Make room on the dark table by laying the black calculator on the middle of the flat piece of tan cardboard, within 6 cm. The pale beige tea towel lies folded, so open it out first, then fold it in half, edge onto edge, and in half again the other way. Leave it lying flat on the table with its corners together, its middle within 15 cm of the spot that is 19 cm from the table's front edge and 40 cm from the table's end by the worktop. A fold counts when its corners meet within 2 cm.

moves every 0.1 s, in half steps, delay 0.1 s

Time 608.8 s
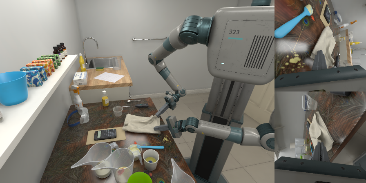C528 R536666464426547452542588522002e538572527 L530672436430553548463416540000e652622366

R499534480
R497536481
R500534484
R499530490
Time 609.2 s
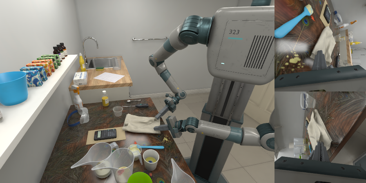C528 R536671462426547452542588522002e540576525 L530672436430553548463416540000e652622366

R500522494
hold
hold
hold
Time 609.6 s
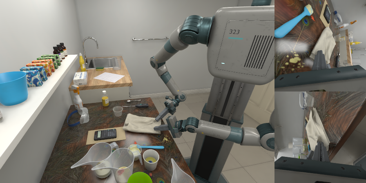C528 R536674461425546452541589521002e541578523 L530672436430553548464416540000e652622366

L499500490
L499500483
L501500476
L501500476
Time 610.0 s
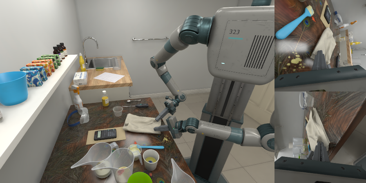C528 R536674461425546452541589521002e541578523 L530672435430553548463416540000e652622365

L502500477
L499500477
L499500477
L499500477
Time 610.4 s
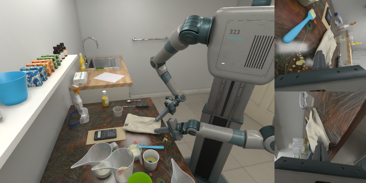C528 R536674461425546452541589521002e541578523 L530672431430553548463416540000e652622362

L499500477
L500500479e496496477
L501500483e497496481
Le498498488
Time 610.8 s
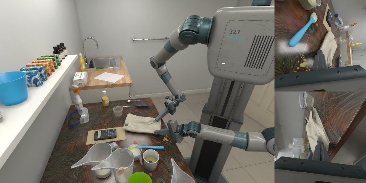C528 R536674461425546452541589521002e541578523 L530672427430553548464416540000e652621358

hold
hold
R501490502 L506482495
R504472505 L516466491
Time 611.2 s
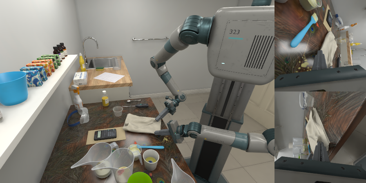C528 R536674461425546452541589521002e541578523 L530672427430553548464416540000e652621357

R503454510 L529454488
R506442513 L543452490
R505438519 L562454492
R507442520 L574454495
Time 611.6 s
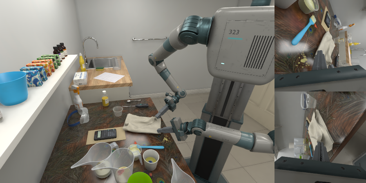C528 R536667462426548452542588523002e538573526 L535665425431553548463416540000e657622355

R506460516 L587454497
R504478507 L585456499e583498496
L562470500e559496495
Le527498495
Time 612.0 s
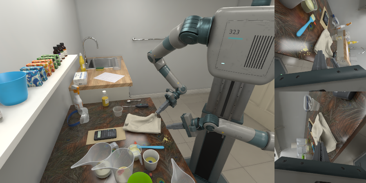C528 R537660465426547452542588522002e536568528 L549657424430553548463416540000e671622355

hold
L502500499
hold
hold
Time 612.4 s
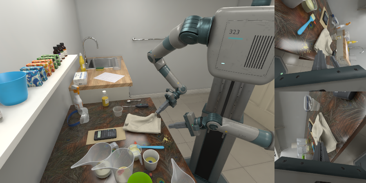C528 R537660465426547452542588522002e536568528 L551656424430553548463416540000e674622354

L502498499
R499496496502498499500 L500500500497500503510
R490486482505492496500 L497506503485504507508
R480476470508484491500 L495512507472508513500
R474466459511478485500 L494516508463512515507
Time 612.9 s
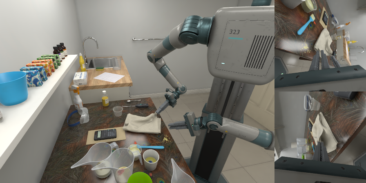C528 R536660464427548452542588524002e535567528 L551657424430553547465416542006e675622355

R473464455511474485500 L492516509459514516513
R474462454511474485500 L492516506459514516500
R477464457510476487500 L494516508460514518507e489502517
R485474470508484491500 L494516508460512518500e490502519
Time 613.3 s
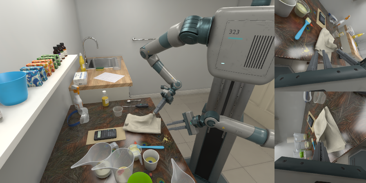C528 R531654457438557446545582535002e520558526 L550660426428557540477426563019e673622358

R493486485 L494516508459512519506
L492516509459512519500
L493514511459514519507
L493514511459514516500
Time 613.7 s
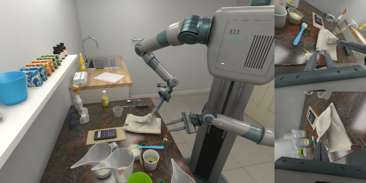C528 R529651453445562444546579541002e512553523 L548663428424557532490442581032e672623362

L492512509459514516506
L492514506459512516500
L492514509460512518507
L492512509460512518500e492502522
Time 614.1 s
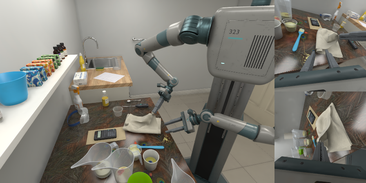C528 R529651453445562444546579541002e512553523 L547665429421557525501460592045e671623366

L492512509460514518506
L492512509459514519500
L494512508462512517500
L497506505473508512500
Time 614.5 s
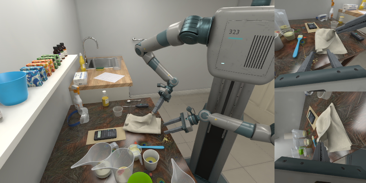C528 R529651453445562444546579541002e512553523 L545667431417553518512484598058e670623370

L500502503
hold
hold
L497500497503500500500
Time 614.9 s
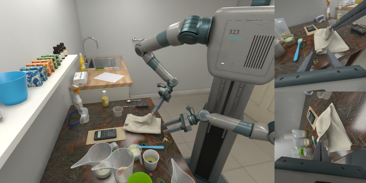C528 R529651453445562444546579541002e512553523 L544669432415550514517500599058e670623372

R500488497 L486502496512498511500
R498478494 L475506495520496520500
R495470494 L470510499523496525500
R495470494 L473512502521498522500
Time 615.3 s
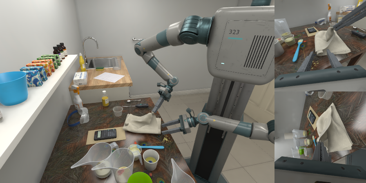C528 R529649453445562444546579541002e511552523 L541669431411543516515494599058e671623374

R496478495 L474512503e501494557
R500488497 L475512505505500506500e486496536
L473508505
L474508503
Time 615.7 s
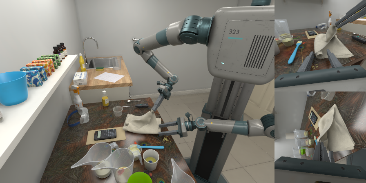C528 R528646453445562444546579541002e509550523 L537671432408534519516488598058e672623384

L481504503
R502498499
hold
L502498499
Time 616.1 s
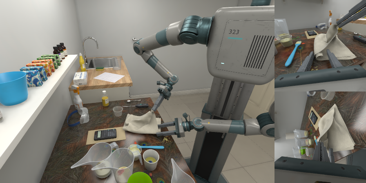C528 R528645452445562444546579541002e509550523 L533673433408534519516488598058e669622387

hold
L499498498500500500497
R502502499 L494498502
R504504499 L490498503500500500487
R506506498 L490498503
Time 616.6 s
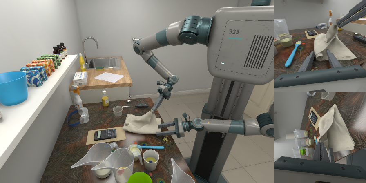C528 R528646452445562444546579541002e509550523 L533672433408534519516488598042e668622387

R506508498 L494498500500500500487
R506508498
R506508498 L502498499498502501490
R506506498 L503498500496502501500
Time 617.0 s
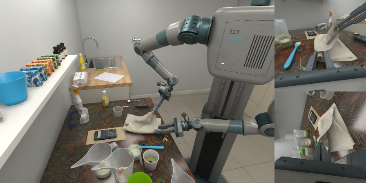C528 R529647452445562444546579541002e510551523 L531672433408534519516489598029e667622387

R505506496 L502498499491504502491
R503504497 L502498499490504503500
L502498499488504502495
L502498499488504502495
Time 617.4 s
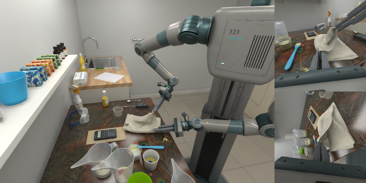C528 R529648452445562444546579541002e511552523 L531672433408534519518494598005e666622386

L502500499488504502500
L502502499
hold
L503502497499500498490
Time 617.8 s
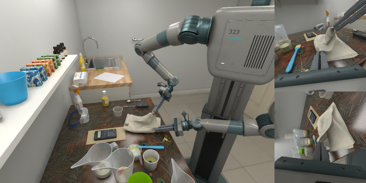C528 R529648452445562444546579541002e511553523 L531672434408534519520499598005e666623385

hold
hold
hold
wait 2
R503500497 L500506494513494497500
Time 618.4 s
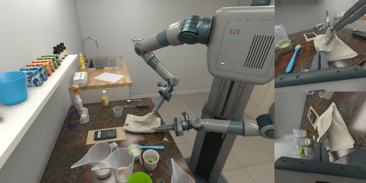C528 R529648452445562444546579541002e511553523 L531671434408534519520499598004e666623384

R505504496 L501506492526490494500
R506506498 L501506492538486492500
R506506498 L501504492541484489500
R506506498 L502504493542484491500
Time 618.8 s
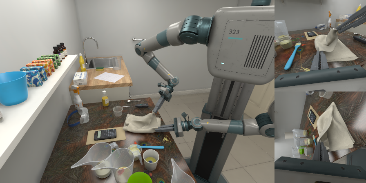C528 R530649452445562444546579541002e512553523 L531672433408534519517490598004e667622387

R506506498 L501504492542484491500
R506508498 L502504493542484491500
R506508498 L499502493542484491500
R505508496 L500500494542484491500
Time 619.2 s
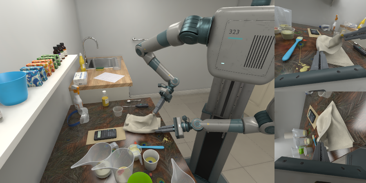C528 R530650452445562444546579541002e513554524 L531672432408534519505462592004e669622391

R505506496 L499500493542484491500
R505506496 L499502493542484491500
R506506498 L499502493542484491500
R506508498 L500502494540484492500
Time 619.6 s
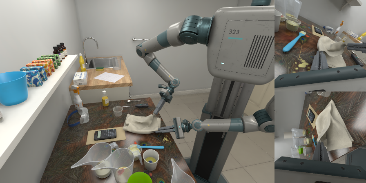C528 R531652451445562444546579541002e514556524 L531673431408534519494440580003e669621393

R506508498 L500502494540486492500
R506508498 L500502494540486492500
R506508498 L500502494542484491500
R506508498 L500502494542484491500
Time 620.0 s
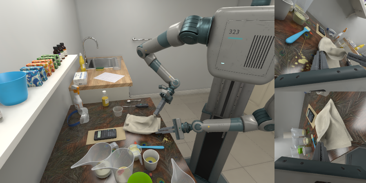C528 R532653451445562444546579541002e516557524 L531673430408534519485423562003e669621395

R506508498 L500502497542484491500
R506508498 L500502494540484492500
R507508496 L500502494539486493500
L500502494527490495500
